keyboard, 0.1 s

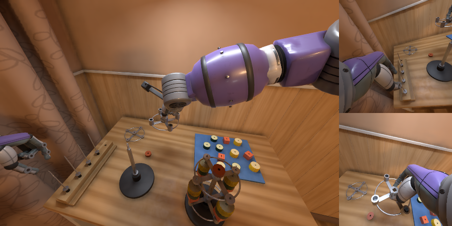R -17 304 408, -34 93 16, 43 0 90, 9, tips 16 30 124, 17 64 125, 7 45 63, -10 43 56. L -376 323 213, 26 97 0, 6 -1 -100, 17, tips 15 -25 125, 16 -69 125, 6 -44 74, -10 -40 66. Base. Camera 533, 0 57 82, 100 0 0

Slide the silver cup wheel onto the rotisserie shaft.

R> a7 r5 s8 q4 x9 thumb 1 0 0
